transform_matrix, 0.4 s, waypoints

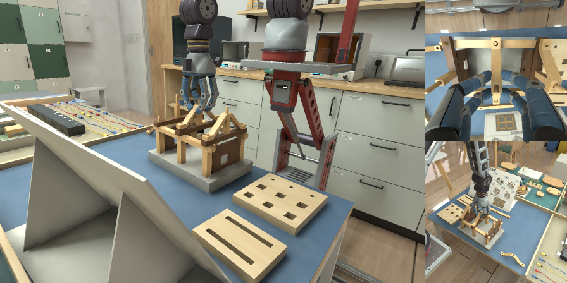R 593 -30 189, -1 2 -100, 0 100 2, 11, tips 18 -13 146, 18 15 146, -18 14 146, -18 -13 145. Base. Camera 1093 470 356, -70 -62 -36, -67 74 3
matrix: -1.000 0.004 -0.007 0.593 0.004 1.000 0.019 -0.030 0.007 0.019 -1.000 0.189; gripper: 0.011; thumb: 0.018 -0.013 0.146; index: 0.018 0.015 0.146; middle: -0.018 0.014 0.146; ring: -0.018 -0.013 0.145
base: 0.000 0.000 0.000

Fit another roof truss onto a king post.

matrix: -1.000 0.004 -0.007 0.593 0.004 1.000 0.019 -0.031 0.007 0.019 -1.000 0.186; gripper: 0.000; thumb: 0.018 0.011 0.134; index: 0.018 -0.022 0.124; middle: -0.018 -0.022 0.124; ring: -0.018 0.020 0.124
